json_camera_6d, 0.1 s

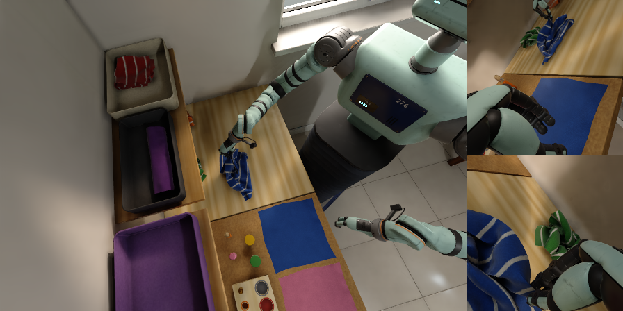R -26 -3 967, 7 40 91, -90 41 -11, 0, tips 13 31 105, 18 42 105, 3 42 106. L 404 249 750, 7 39 92, 97 19 -15, 24, tips 12 -21 105, 18 -58 106, 3 -58 106. Base. Camera 955, -7 -40 -92
{"right": {"position": [-0.026, -0.003, 0.967], "rotation": [0.421, 0.820, -0.389, -0.905, 0.411, -0.112], "gripper": 0.000, "thumb": [0.013, 0.031, 0.105], "index": [0.018, 0.042, 0.105], "middle": [0.003, 0.042, 0.106]}, "left": {"position": [0.404, 0.249, 0.750], "rotation": [0.235, -0.899, 0.369, 0.970, 0.191, -0.152], "gripper": 0.024, "thumb": [0.012, -0.021, 0.105], "index": [0.018, -0.058, 0.106], "middle": [0.003, -0.058, 0.106]}, "base": [0.000, 0.000, 0.000]}

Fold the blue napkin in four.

{"right": {"position": [-0.025, 0.013, 0.960], "rotation": [0.460, 0.801, -0.383, -0.885, 0.447, -0.128], "gripper": 0.000, "thumb": [0.014, 0.044, 0.101], "index": [0.017, 0.034, 0.102], "middle": [0.003, 0.038, 0.103]}, "left": {"position": [0.404, 0.249, 0.750], "rotation": [0.235, -0.900, 0.368, 0.970, 0.191, -0.152], "gripper": 0.024, "thumb": [0.012, -0.021, 0.105], "index": [0.017, -0.057, 0.106], "middle": [0.003, -0.057, 0.106]}, "base": [0.002, 0.004, -0.036]}
